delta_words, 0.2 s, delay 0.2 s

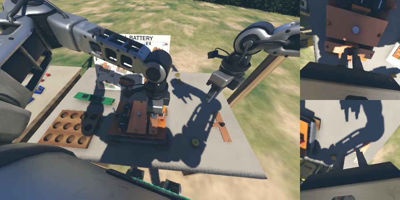R 248 300 268, 0 100 0, 84 0 54, 34. L 18 342 213, 0 100 0, 9 0 100, 15. Base. Head 16 50. Camera 446, 0 77 64, 100 0 0

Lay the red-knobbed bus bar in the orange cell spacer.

R right 0 L down 8 tipaway 0 close 8 B500500500 E500499
